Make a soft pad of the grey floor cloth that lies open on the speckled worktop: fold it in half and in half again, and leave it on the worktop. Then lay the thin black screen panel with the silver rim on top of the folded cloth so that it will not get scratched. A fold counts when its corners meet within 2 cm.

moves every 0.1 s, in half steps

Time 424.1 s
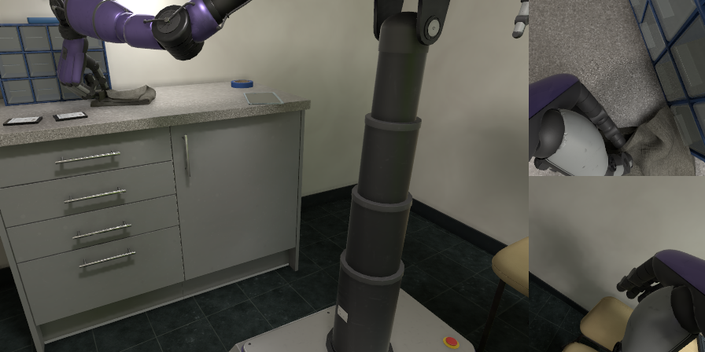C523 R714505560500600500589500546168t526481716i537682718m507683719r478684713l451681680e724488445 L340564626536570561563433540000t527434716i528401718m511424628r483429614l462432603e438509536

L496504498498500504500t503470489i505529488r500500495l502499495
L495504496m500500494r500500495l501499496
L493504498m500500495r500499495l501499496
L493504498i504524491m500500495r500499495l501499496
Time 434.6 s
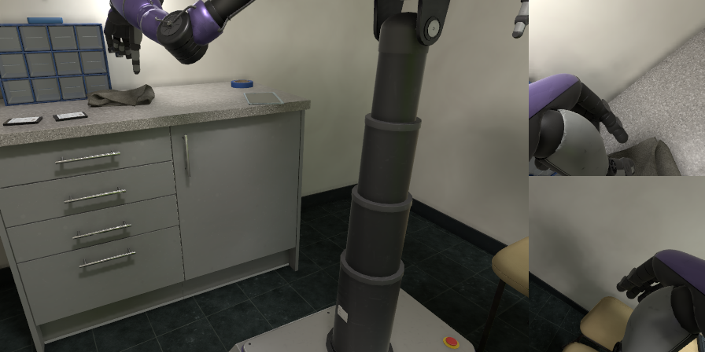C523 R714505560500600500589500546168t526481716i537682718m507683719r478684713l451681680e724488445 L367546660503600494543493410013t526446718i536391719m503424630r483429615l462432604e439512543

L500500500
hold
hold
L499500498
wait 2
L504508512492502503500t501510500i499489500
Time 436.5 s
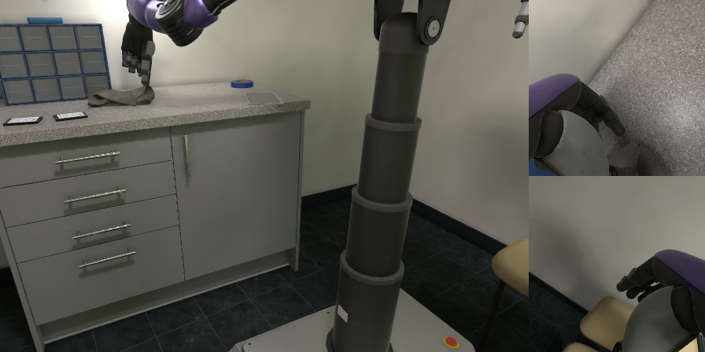C523 R715505560500600500589500546168t526481716i537682718m507683719r478684713l451681680e724488445 L371562670498592460533463413035t526461718i536375720m503424630r483430615l462432604e433500566

L497518500i496500500m502500500
L499518498i495500500m503500500e511518501
L499514498m503499500
L498510501i497502500
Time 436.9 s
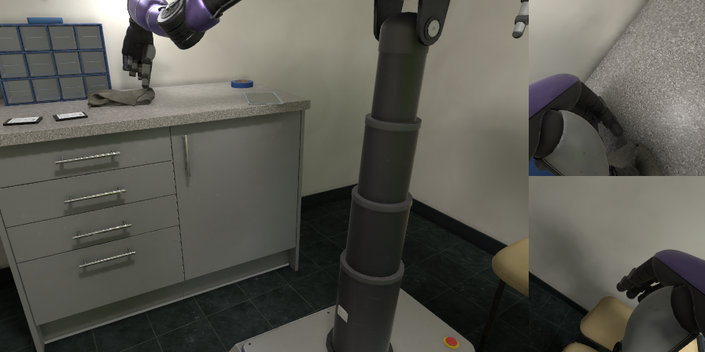C523 R714505560500600500589500546168t526481716i537682718m507683719r478684713l451681680e724488445 L371566670498592460534463413036t526461718i531373720m507425629r483430615l462432604e435503566

L497502500i497502500m502499501
hold
Lm501499501
Lm501499501
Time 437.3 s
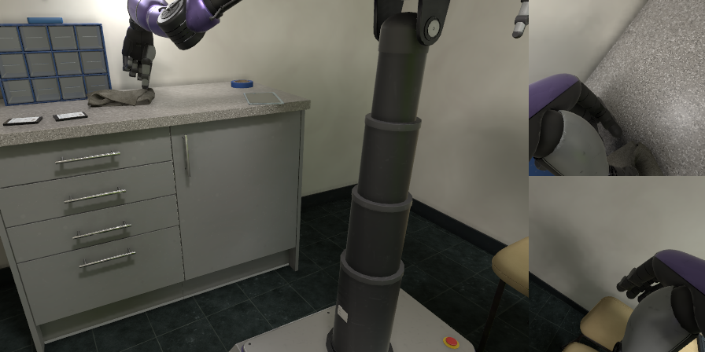C523 R714505560500600500589500546168t526481716i537682718m507683719r478684713l451681680e724488445 L371566670497592460533464413036t526461718i529373720m509424629r483430615l462432604e435503565

L498500497i498502500
L498500491
L496498485
L497496482m501500500
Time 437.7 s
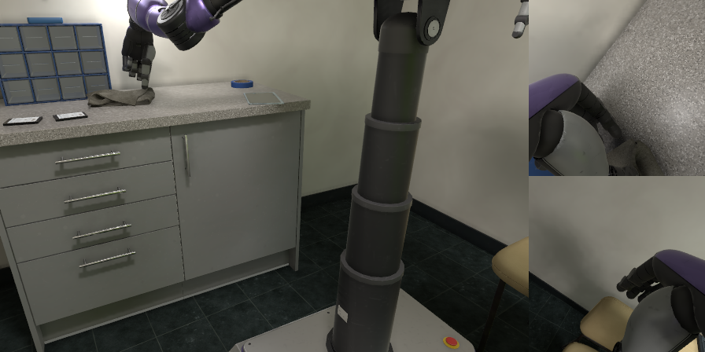C523 R714505560500600500589500546168t526481716i537682718m507683719r478684713l451681680e724488445 L371566668497592460534464413036t526461718i528374720m510424630r483430615l462432604e435503564

L499498483
L501500484
L499500486
L499500488i499500500
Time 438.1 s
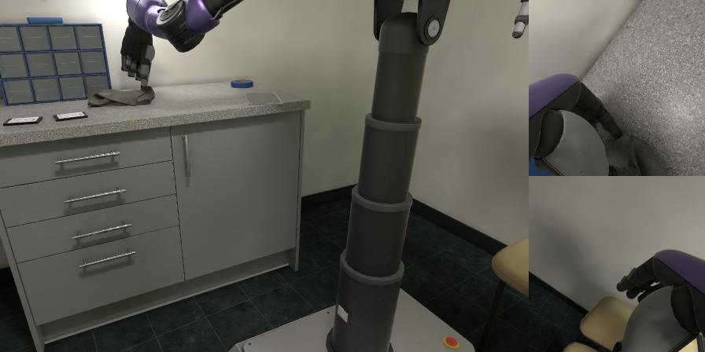C523 R714505560500600500589500546168t526481716i537682718m507683719r478684713l451681680e724488445 L371566665497592461534464413036t526461718i527375720m511424630r483430615l462432604e435504560

L499500493t500498500i499502500
L497498500493500498500
L496496505486498495500t501496499i500504499
L496496511486498495500t501490498i501510498m500500497r500500497l501499498
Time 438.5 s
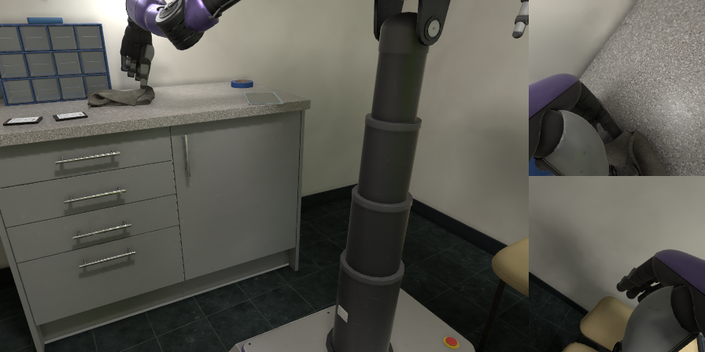C523 R714505560500600500589500546168t526481716i537682718m507683719r478684713l451681680e724488445 L371565664499590457533459415033t526459718i527376720m511424629r483430615l462432604e434502563

L496498511486498498500t501484497i501516497m500501494r500500495l501499495
L495498506486498498500t501478495i502522495r500500495
L495496506488498497500t502473493i503526492m500500494r500500495l501499496
L496498508489500499500t501481495i502518495m500500494r500499495l501499496
